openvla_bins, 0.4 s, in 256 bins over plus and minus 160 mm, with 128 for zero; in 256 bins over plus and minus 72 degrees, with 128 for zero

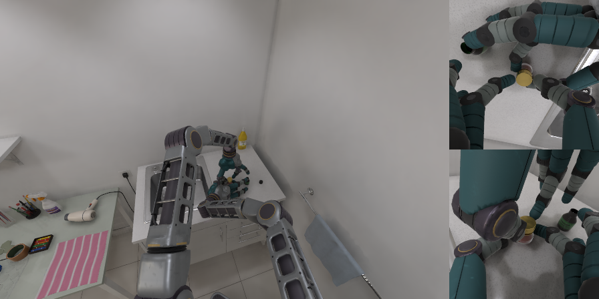R 34 237 1307, 40 -29 87, 91 11 -39, 33, tips 0 -32 231, 37 124 232, 0 30 233, -37 128 230. L 38 205 1287, 3 75 66, -84 38 -39, 38, tips 0 35 231, 37 -138 225, 0 -32 234, -37 -143 223. Camera 1057, 0 -76 -65

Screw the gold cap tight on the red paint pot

128 128 128 128 128 128 23 128 128 128 128 128 128 128 128 128 128 128 128 128 127 127 128 122 123 65 128 130 128 128 114 118 128 126 129 128 116 119
